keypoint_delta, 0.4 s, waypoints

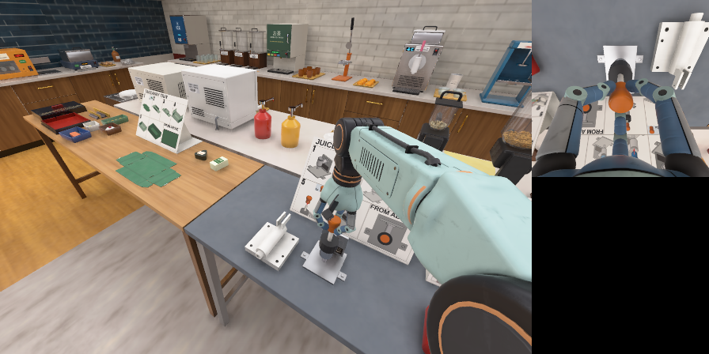R 175 435 383, 0 100 0, -43 0 90, 19, tips 0 -16 146, 15 9 146, -16 9 146. Base. Camera 622, 0 59 81, 100 0 0

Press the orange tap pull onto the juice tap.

R499509499494500514507500486t500508496i490494495m510494495 B500500500
